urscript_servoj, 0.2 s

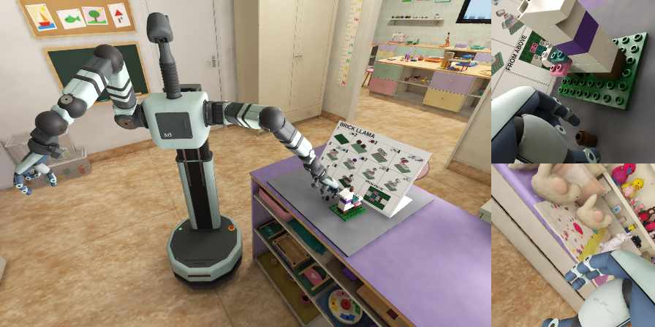R joints 157 -13 -9 102 19 -35 45, 523 -302 333, 0 0 -100, 50 -87 0, 47, tips 13 9 104, 20 69 105, 5 69 105, -8 34 55. L joints 109 36 -50 93 -11 12 49, 260 686 30, -1 0 -100, -3 -100 0, 20, tips 13 -17 104, 13 -62 105, 5 -37 62, -8 -34 56. Torso joints 746. Base. Camera 1064 322 752, -84 -1 -55, 0 100 -3
servoj([2.7473, -0.2344, -0.1647, 1.7881, 0.3299, -0.6106, 0.7932]) # right
rq_move(107) # right
set_thumb([0.013, 0.009, 0.104]) # right
set_index([0.020, 0.069, 0.105]) # right
set_middle([0.005, 0.069, 0.105]) # right
set_ring([-0.008, 0.034, 0.055]) # right
servoj([1.8954, 0.6275, -0.8791, 1.6240, -0.1927, 0.2126, 0.8497]) # left
rq_move(193) # left
set_thumb([0.013, -0.017, 0.104]) # left
set_index([0.013, -0.062, 0.105]) # left
set_middle([0.005, -0.037, 0.062]) # left
set_ring([-0.008, -0.034, 0.056]) # left
set_torso([0.746])
set_base([0.000, 0.000, 0.0000])

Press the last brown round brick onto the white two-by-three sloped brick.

rq_move(105) # right
servoj([1.8904, 0.6283, -0.8738, 1.6214, -0.1894, 0.2144, 0.8520]) # left
rq_move(196) # left
set_thumb([0.013, -0.018, 0.104]) # left
set_index([0.012, -0.060, 0.105]) # left
set_middle([0.005, -0.036, 0.062]) # left
set_ring([-0.008, -0.034, 0.055]) # left
set_base([0.000, 0.000, 0.0001])
